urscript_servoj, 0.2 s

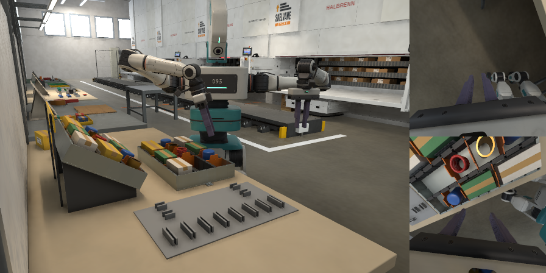R joints 116 33 -107 109 -67 63 -14, 419 -38 978, 4 31 -95, -100 10 -1, 72. L joints 100 83 -82 122 101 -105 -132, 337 372 987, 0 0 -100, 12 -99 0, 24. Torso joints 329. Base. Camera 1594 -90 1259, -97 2 -25, 2 100 1
servoj([2.0166, 0.5775, -1.8708, 1.9080, -1.1617, 1.0971, -0.2478]) # right
rq_move(111) # right
servoj([1.7444, 1.4501, -1.4240, 2.1361, 1.7649, -1.8268, -2.3085]) # left
rq_move(207) # left
set_torso([0.329])
set_base([0.000, 0.000, 0.0000])

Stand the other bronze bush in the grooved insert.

servoj([2.0609, 0.7265, -1.9096, 1.9886, -1.1752, 1.1505, -0.2266]) # right
servoj([1.7429, 1.4511, -1.4255, 2.1384, 1.7621, -1.8248, -2.3082]) # left
set_torso([0.330])
set_base([0.000, 0.000, -0.0002])
